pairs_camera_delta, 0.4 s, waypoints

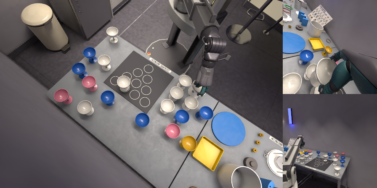R 323 -42 794, -4 35 94, -11 93 -35, 81, tips 15 -1 122, 24 96 121, 6 94 123, -8 28 65, -17 31 56. Base. Camera 981, 5 -34 -94

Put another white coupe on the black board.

position x=-145 y=-21 z=+40 rotation rx=-0.5 ry=+0.1 rz=+0.3 grip=-15 thumb thumb_x=+0 thumb_y=+13 thumb_z=+0 index index_x=+0 index_y=-5 index_z=+1 middle middle_x=+0 middle_y=-8 middle_z=+0 ring ring_x=+0 ring_y=+0 ring_z=-1 little little_x=+0 little_y=+0 little_z=+0 | base forward=+0 left=+0 turn_left=+0.0
